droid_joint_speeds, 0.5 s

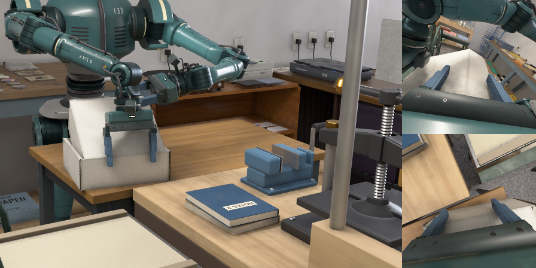R joints 93 5 -114 45 101 -65 -138, 651 -82 73, 22 0 -98, -4 -100 0, 100. L joints 65 35 -73 88 -38 47 -67, 482 -30 190, -9 -97 -21, -99 6 16, 86. Torso joints 418. Base. Camera 2058 -593 561, -86 43 -27, 44 90 4

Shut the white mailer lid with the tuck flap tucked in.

[0.00, 0.00, 0.00, 0.00, 0.00, 0.00, 0.00, 0.09, -0.04, 0.00, 0.01, 0.01, -0.04, -0.03, -0.08, 0.26, 0.000, 0.000, 0.000, 0.000]
